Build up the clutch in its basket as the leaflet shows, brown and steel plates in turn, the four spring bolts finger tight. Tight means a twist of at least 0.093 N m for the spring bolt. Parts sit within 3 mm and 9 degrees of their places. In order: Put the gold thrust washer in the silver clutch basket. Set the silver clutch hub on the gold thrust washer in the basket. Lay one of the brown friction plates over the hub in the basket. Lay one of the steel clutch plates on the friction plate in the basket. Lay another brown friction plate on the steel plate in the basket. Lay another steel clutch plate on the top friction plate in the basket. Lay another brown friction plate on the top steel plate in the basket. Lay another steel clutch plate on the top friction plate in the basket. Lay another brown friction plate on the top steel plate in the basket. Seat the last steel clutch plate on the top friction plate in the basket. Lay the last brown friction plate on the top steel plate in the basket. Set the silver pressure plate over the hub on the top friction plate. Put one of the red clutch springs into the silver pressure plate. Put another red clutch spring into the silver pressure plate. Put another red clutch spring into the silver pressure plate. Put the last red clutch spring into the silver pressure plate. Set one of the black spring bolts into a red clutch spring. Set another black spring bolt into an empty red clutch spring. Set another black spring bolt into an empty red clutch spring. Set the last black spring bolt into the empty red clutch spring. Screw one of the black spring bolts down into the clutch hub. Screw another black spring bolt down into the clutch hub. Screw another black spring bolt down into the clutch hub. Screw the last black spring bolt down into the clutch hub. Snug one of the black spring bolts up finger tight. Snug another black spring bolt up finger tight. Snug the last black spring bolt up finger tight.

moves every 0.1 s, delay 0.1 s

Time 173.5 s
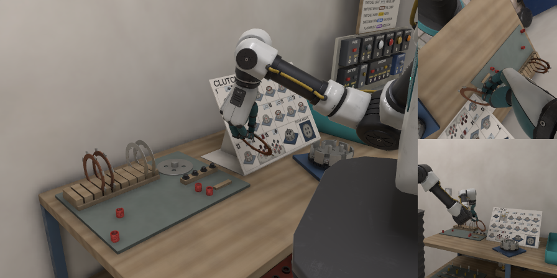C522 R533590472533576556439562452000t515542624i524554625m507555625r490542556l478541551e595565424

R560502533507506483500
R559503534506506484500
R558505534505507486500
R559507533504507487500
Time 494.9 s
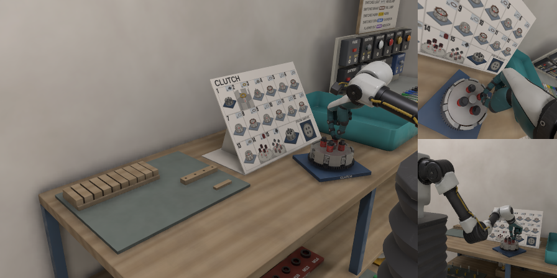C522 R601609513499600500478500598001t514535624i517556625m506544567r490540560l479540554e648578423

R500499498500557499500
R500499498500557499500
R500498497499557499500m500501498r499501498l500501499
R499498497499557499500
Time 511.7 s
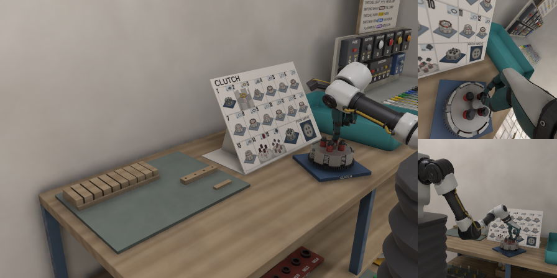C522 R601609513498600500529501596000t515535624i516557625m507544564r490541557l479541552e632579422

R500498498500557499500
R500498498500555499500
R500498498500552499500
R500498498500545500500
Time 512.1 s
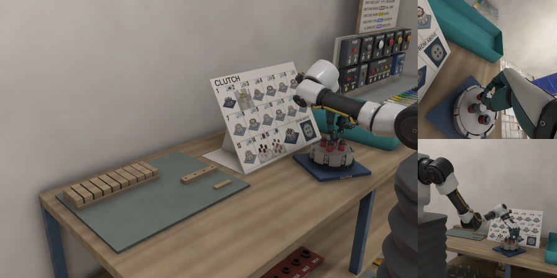C522 R601609513500600501592500540000t514535624i516557625m507545563r490542556l478542551e615568431

R500498498500528500500
hold
hold
R500498498500499500500r500501500
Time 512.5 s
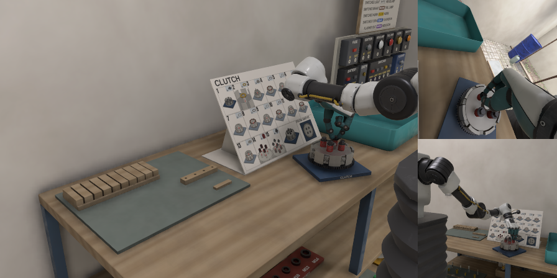C522 R601609513500600501600500498000t514535624i516557625m507545563r490542556l478542551e608557439

R500496498500494500500t501507498i501494498
R500495499500486500500t499500500i500501500r500499500
R500496499500471500500t500498500i500502500r500499500
R500496499500457500500t500496500i500504500
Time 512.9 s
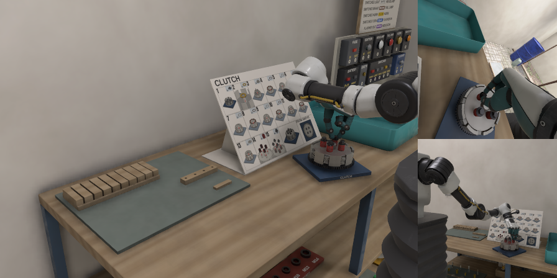C522 R601609513500600500600500507002t515535624i516558625m507545563r490542556l478542551e609560437

R501498498500449500500t500496500i499504500
R501498499500446500500
R500499499500445500500t500498500m500500502r500499502l500499501
R500499500500445500500i500501500m500499507r500499506l501498505
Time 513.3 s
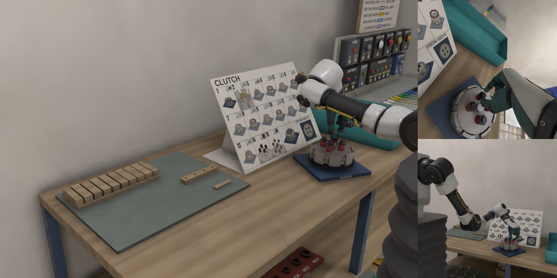C522 R601609513500600500575500566008t514530625i515563625m507545563r490541556l478542551e621574426

R500498500500446501500t501499500i500501500m500500506r500499505l500499504
R500498499500445501500m500500503l500499503
R499498499500444501500m499499504r500500502l500500502
R499498499500444501500r500500502
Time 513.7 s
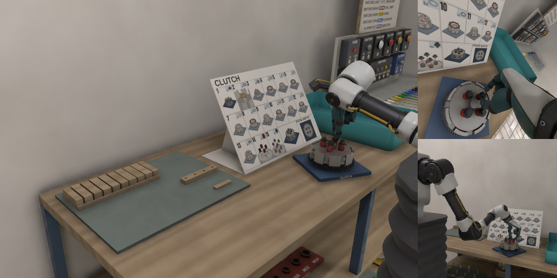C522 R601609513500600499508501600010t515529624i515564625m507544569r490540561l478540555e640579422

R499498499500445501500m500499504r500500502l501500502
R499499499500445501500m500500502r500500502
R499499499499447501500m500501502r500500502l500500502
R499497500499449501500r500500502
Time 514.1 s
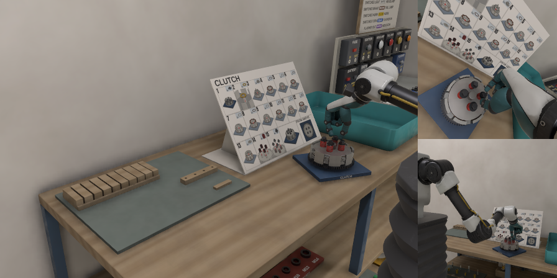C522 R601609513501600500436501577009t515529624i515564625m506542573r490540564l479540558e658574428

R499498500499451501500
R499498500499451501500l501499501
R500499499499453501500
R500499499499456501500
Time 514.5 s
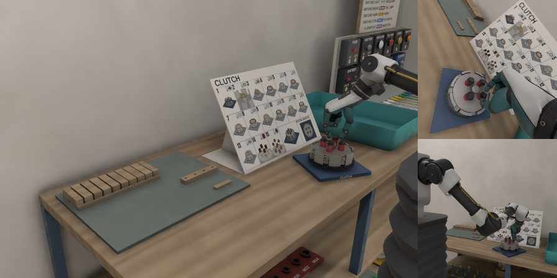C522 R601609513501600500402501518010t515529624i515564625m506543574r490540566l478540559e658565439

R500499498499466500500
R498498498499481500500
R500498498500494500500
hold
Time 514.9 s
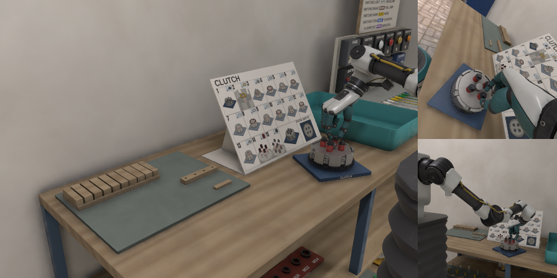C522 R601610513500600500404500471010t515529624i515564625m506543574r490540566l479539560e645558447

hold
hold
hold
R499498498500506500500t500505500i500495500
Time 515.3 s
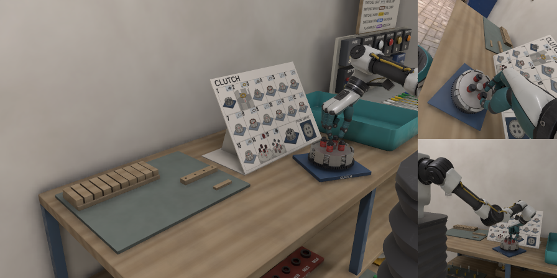C522 R601609513500600500404500471010t515529624i515564625m506543574r490540566l479539560e646558447

R499498498500511500500
R501498498500509500500t500505500i501495500
R501497499500506500500t500505500i501495500
R500498499500513500500t500500499i500495500
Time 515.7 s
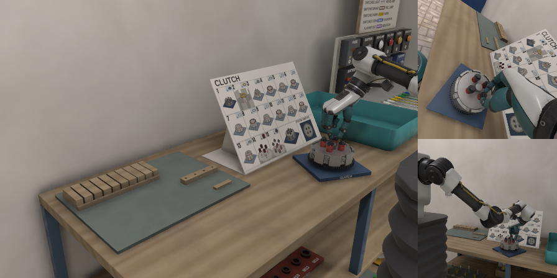C522 R601610513500600500402500480004t515533625i516560626m506543574r490540566l479539560e649560446

R500499499501524500500t500502499i500498499
R501499498501536500500t501508497i501494497m500500499r500500499l500500499
R501498498500544500500t502514496i502490496m500500497r500500497l500500497
R501498499500548500500t502516495i502487495l501500497
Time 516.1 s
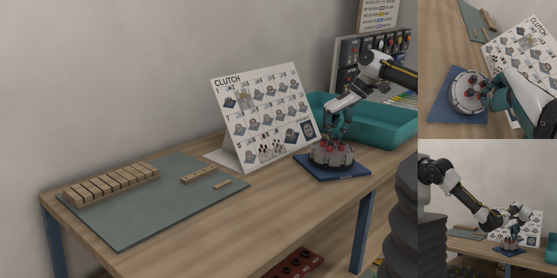C522 R601609513500600500400500503002t514533624i516557626m506543574r490540566l479539560e657564440

R500498499501549500500i502486495m500500497r500500497
R499498499501551500500t502513496m500500497r500500497l501501497
R499498499500553500500m500500497
R500498499500555500500m500500497r500500497l500500498
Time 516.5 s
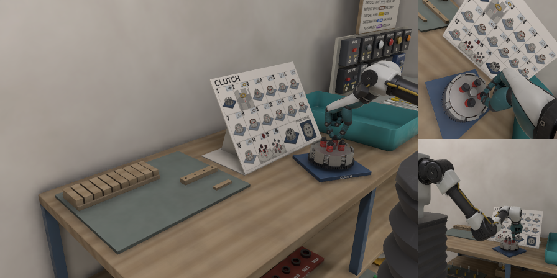C522 R601609513500600500429500571000t514536624i516557625m506544570r490540562l479539556e660572429

R500498499500556499500t503514496m500500497r500500497l500500498
R500498499500556499500
R500498498500557499500m500500497r500501498l500501498
R500498498500556499500
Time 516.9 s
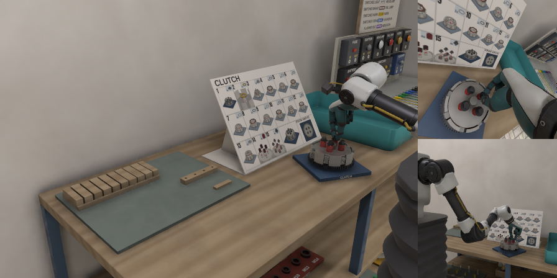C522 R601609513499600499499501600000t515535624i516557625m506544567r490540559l479540553e643579422

R500498498500556498500
R500498498500556498500t502514495m500501498r499501499l500501499
R500498498500557499500
R500498498500556500500
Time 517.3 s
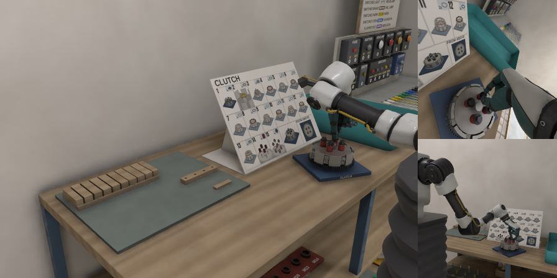C522 R601609513499600500569500572000t515535624i516557625m507544564r490541557l479541552e623575425

R500498498500552500500r500501499
R500498498499546500500
R500497498499528499500
R500497498500511499500
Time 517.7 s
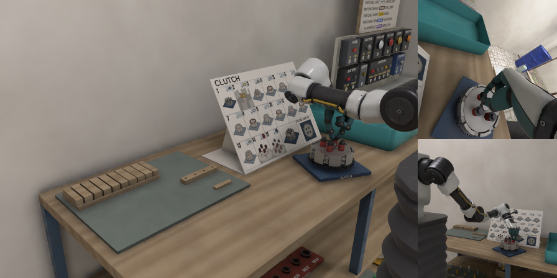C522 R601610513500600500600500508001t514535624i516557625m507545563r490542556l478541551e609560437

hold
hold
R500497498500494501500t503510497i501491497r500501500
R500496498500486501500t501503499i500497499r500501500
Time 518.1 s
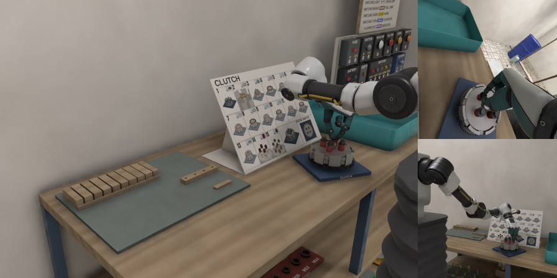C522 R601609513501600500600499498001t513535624i516557625m507545563r490542556l478541551e608557439

R500496498500470500500t500499500i500501500r500499500
R500496499500456500500t500497500i500503500r500499500
R501498499500448500500t499495500i499505500m500500501
R501498499500445500500t500495500i499505500m500501503r500498503l501498502
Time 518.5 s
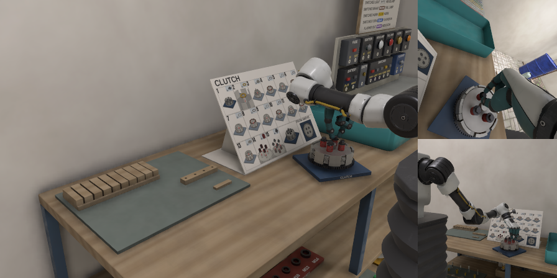C522 R601609513500600500594500535004t514534624i516559625m507545563r490542556l478541551e614567432

R500499499500444500500t501497500m500499506r500499506l500498505
R500499500501444500500m500497506
R500499500501445500500t501500500m500499506r500500503
R500499500500444500500t501500500m500500505r500500502l500500502
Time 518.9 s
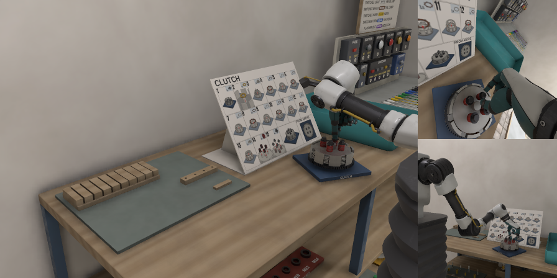C522 R601609513500600500543500590010t514529624i515565626m507544569r490540561l478539555e630578422

R499498499500444501500r500500502
R499498499500444501500r500500502l501500502
R499499499499445501500m499500501r500500502
R499499500499446501500r500500502l501500502
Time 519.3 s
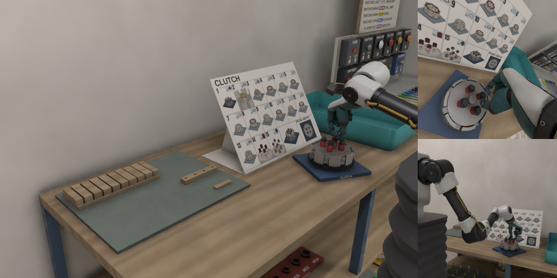C522 R601609513501600500467500595010t515529624i515565626m507543573r490540564l478539557e651578424

R499498500499448501500
R499498500499450501500l500500501
R499498499499451501500
R499499499499452501500
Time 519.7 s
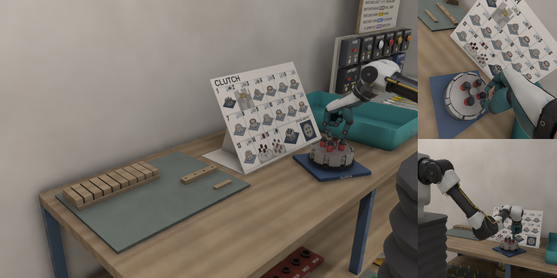C522 R601609513502600500412501548010t515529624i515565626m506543574r490540566l479539559e660569434

R500499499499453501500
R500500499499455501500
R499499499499462501500
R499498498499478500500
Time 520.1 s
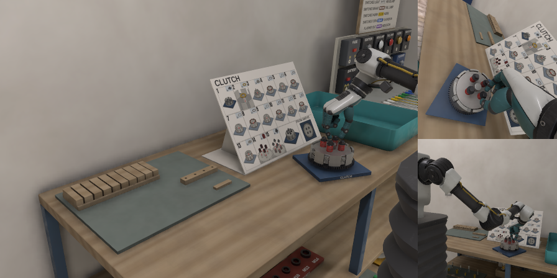C522 R601610513501600500401501485010t515529624i515565626m506543574r490540566l479539559e650561445

hold
hold
R501498498
hold
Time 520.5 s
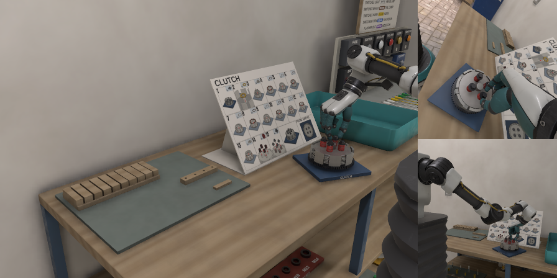C522 R601610513500600499406500466010t515529624i515565626m506543574r490540566l479539559e643557449

hold
hold
hold
R499497498501497500500t500502500i500497500
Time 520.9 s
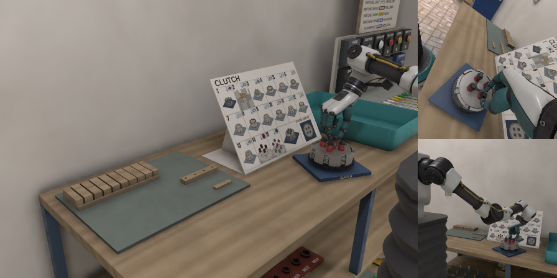C522 R601610513501600499406500466010t515529624i515565626m506543574r490540566l479539559e643557449

R499497498501495500500t500505500i501494500
hold
Rt500504500i501494500
Rt500499500i500494500
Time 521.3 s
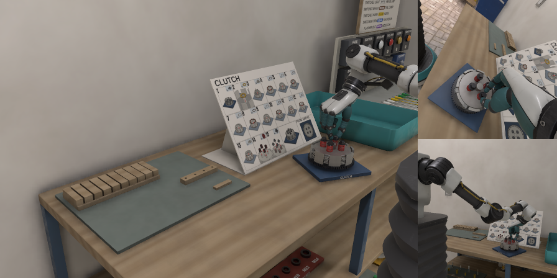C522 R600610513500600500408500462005t515532624i516560626m506543574r490540566l479539559e641556449

Rt500504499i500496499
Rt500509497i501492496m500500498r500500498l500500499
Rt501513497i502490496m501500497r500500497l500500497
Rt501513497i502489497
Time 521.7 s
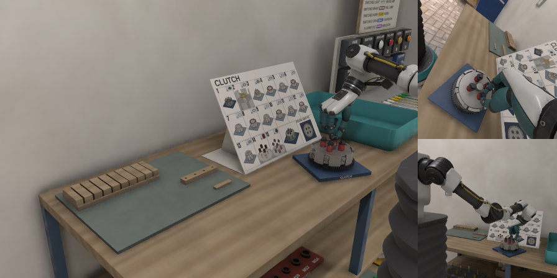C522 R600610513500600500408500462003t515532625i516557626m506543574r490540566l479539559e641556449

Rt501513496i502489496m500500497r500500497l501500497
R500499498t501514496i502487496m500500497l501501498
R500501498t501515495i502486494m500500497r500501498
R500502498t501516495i502485494m500500497r500501498l500501498
R500504499t502518494i503485494r500501498
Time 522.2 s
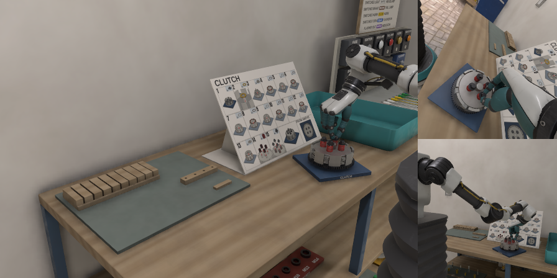C522 R600610513500600500407500462001t515534625i516556625m506544569r490540561l479540555e641556449

R500505498t502519494i503484494m500501498r500501498l500501498
R500505498t502520493i503483493m500501498r499501498
Rt502521492i503482492
Rt502523492i503482492m500500498r500501498l500500499
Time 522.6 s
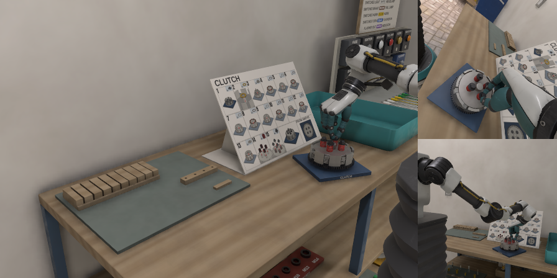C522 R600610513500600500407500462001t515533625i516555625m506545566r490542559l479541553e641556450

Rt502524491i503481491
hold
R501505498500504499500t504525490i502481491m500500499r500501499l500501499
R501505499500513500500
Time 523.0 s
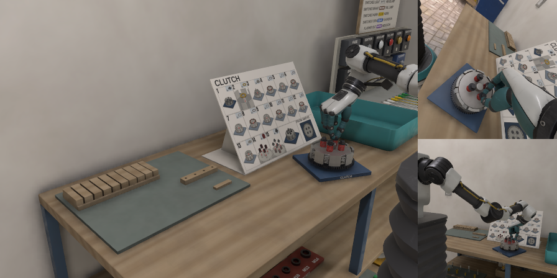C522 R600610513500600500408500462001t513534624i517554625m507545564r490543557l478541552e641556450

R501505498499520500500
R502505497499522500500t506524490m500500499
R501505498500522499500
R501505498500523499500t509524491i500481491
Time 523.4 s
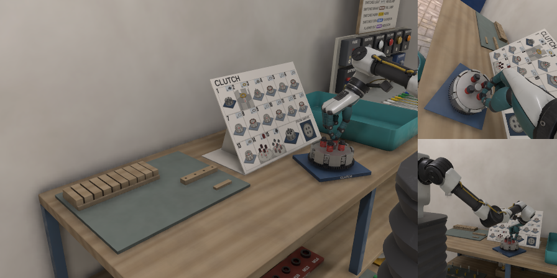C522 R600610514500600500401499484000t512535624i520554625m507545563r490543556l478542551e648560446

R501505498500523499500
R501505498500523499500
R501505499500523500500t511525490i503482492
R501505499500523500500
